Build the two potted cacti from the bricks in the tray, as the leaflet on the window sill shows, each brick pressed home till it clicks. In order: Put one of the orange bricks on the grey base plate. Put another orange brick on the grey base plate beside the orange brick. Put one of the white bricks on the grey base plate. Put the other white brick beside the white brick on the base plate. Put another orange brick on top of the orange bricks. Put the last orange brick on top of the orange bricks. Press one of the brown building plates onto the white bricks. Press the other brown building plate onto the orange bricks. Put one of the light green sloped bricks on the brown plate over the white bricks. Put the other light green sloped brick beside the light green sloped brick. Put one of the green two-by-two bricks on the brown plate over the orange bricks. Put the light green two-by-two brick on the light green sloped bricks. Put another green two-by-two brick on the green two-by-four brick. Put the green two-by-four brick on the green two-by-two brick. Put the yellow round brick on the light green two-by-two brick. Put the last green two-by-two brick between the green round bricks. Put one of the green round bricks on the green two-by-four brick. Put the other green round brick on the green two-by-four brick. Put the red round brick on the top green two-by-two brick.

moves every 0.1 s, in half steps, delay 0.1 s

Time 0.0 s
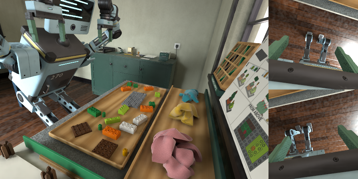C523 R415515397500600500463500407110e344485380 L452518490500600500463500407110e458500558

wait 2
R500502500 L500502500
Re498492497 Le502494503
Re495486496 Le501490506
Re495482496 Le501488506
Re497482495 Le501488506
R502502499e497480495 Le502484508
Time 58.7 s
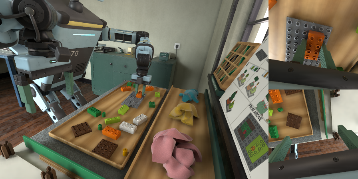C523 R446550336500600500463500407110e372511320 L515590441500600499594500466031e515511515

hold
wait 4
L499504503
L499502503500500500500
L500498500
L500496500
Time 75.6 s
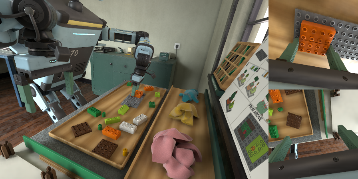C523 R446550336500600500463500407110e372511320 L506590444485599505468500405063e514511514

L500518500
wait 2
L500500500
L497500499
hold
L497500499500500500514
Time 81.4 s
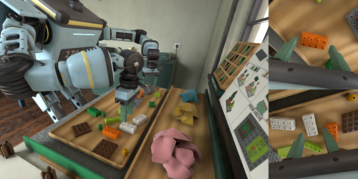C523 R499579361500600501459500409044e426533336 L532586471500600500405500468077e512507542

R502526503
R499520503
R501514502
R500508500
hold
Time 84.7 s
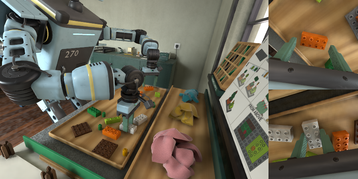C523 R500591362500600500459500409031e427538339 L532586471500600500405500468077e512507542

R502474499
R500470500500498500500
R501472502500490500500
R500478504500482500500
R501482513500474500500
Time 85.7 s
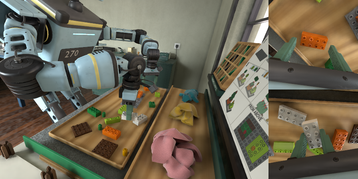C523 R501581369500600500491500400031e430534339 L532586471500600500405500468077e512507542

R507500547500466500500
R506500545500466500500
R506500545500464500500
R504500546500464500500
R505500548502466499500
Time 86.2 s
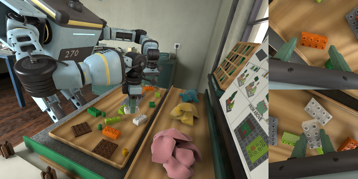C523 R503582382500600500524500403031e436534344 L532586471500600500405500468077e512507542

R504500546500466500500
R504498546500466500500
R503498545500466500500
R503498545500466500500
R502498547500464500500
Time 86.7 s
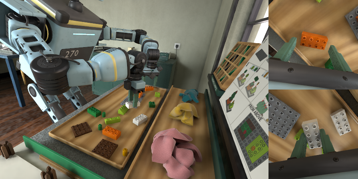C523 R504581394500600500552500414031e442534349 L532586471500600500405500468077e512507542

R504500546501466502500
R506500545501466502500e523490523
R507500543500466500500
R507500543502466499500
R508502544502464499500
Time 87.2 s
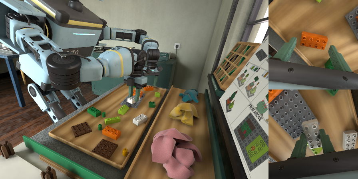C523 R505581408500600500579500439031e448533356 L532586471500600500405500468077e512507542

R509502543500466500500
R506510534500470500500
R503516524500474500500
R500520512500484500500
R500520504
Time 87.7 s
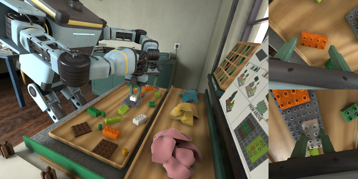C523 R506583418499600500594501465031e452533363 L532586471500600500405500468077e512507542

R498516501
R500512500
hold
hold
hold
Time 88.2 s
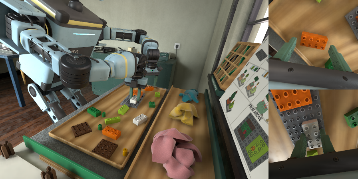C523 R506587418499600500595501468031e452535364 L532586471500600500405500468077e512507542

R498502501
R496504500
R496506500
R497506499
hold
R500502500
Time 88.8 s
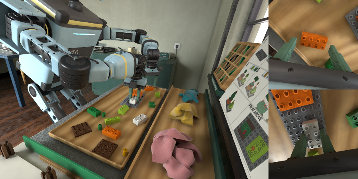C523 R506588418499600500595501467031e452535363 L532586471500600500405500468077e512507542

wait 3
R500502500500498500500
hold
hold
R500500500
R500498500
hold
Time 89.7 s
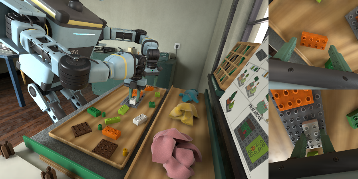C523 R506589418499600500595501468031e452536363 L532586471500600500405500468077e512507542

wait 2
R500502500
R500508500
R500514500
R500516500
R500520500
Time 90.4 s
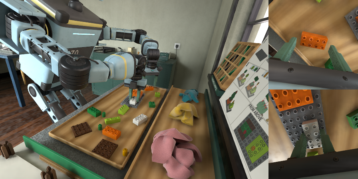C523 R506589418500600500595500468031e452536363 L532585471500600500405500468077e512507542

R500522500
R500524500
hold
hold
R500520500 L502500499
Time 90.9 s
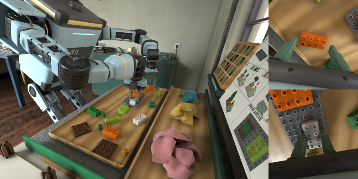C523 R506590418500600500595500468031e451536364 L532586471500600500405500468077e512507542

R500522500
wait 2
R500502500
R499502498
hold
R497502499500500500515
R497502499500500500512
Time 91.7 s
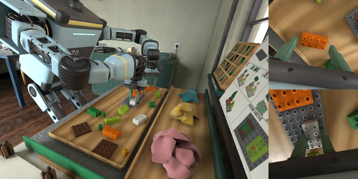C523 R506590418500600500595500468031e451536363 L532586471500600500405500468077e512507542

hold
hold
hold
hold
R501490502
R503478501
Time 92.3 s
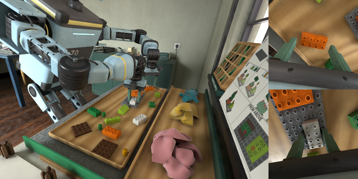C523 R505590418500600500595501468043e451536363 L532586471500600500405500468077e512507542

R500466500
R498464497500502500500
R501468490500510500500
R504478486500518500529
R501488483500528500500
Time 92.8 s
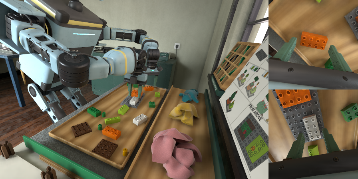C523 R506581417500600500593500463044e452533362 L532586471500600500405500468077e512507542

R502494480500534500500
R504498475500536500500
R505500469500536500500
R505502469500536500500
R505500469500536500500
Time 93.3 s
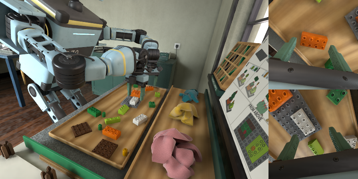C523 R507580410500600500576500436072e450534359 L532586471500600500405500468077e512507542

R505500469500536500500
R506500471500536500500e493496488
R506500471500536500500
R506500471500536500500
R504502472500536500500
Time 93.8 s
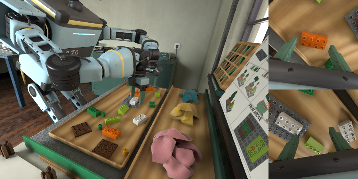C523 R508580402500600500550500413072e447534356 L532586471500600500405500468077e512507542

R504502472500536500500
R504500472500536500500
R504498472500536500500
R506498471500536500500
R508500470500536500500
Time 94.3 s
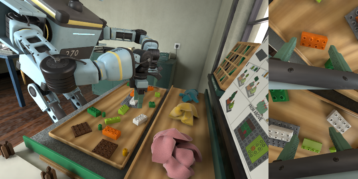C523 R510580394500600500517500401072e445535353 L532586471500600500405500468077e512507542

R506500471500536500500
R507500473500536500500
R507500473500536500500
R507502473498536501500e497496495
R507502473498536501500
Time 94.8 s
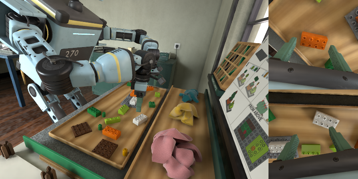C523 R512580387500600501485501401072e443536352 L532586471500600500405500468077e512507542

R507500473500536500500
R505502474500536500500
R503504477500536500500
R501508483500536500500
R501510490500536500500
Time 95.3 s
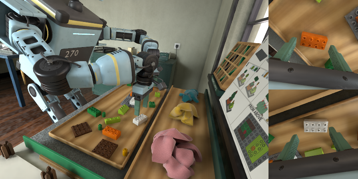C523 R513580380500600500452500412072e442536351 L532586471500600500405500468077e512507542

R500512496500530500500
R499514498500520500500
R498514501500510500500
R499512503
R500508500
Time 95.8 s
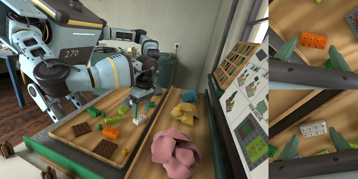C523 R513584378500600500433500426072e441538351 L532586471500600500405500468077e512507542

hold
R500500500
hold
R500500500
R499504498499500498500
R500510496
R498512497
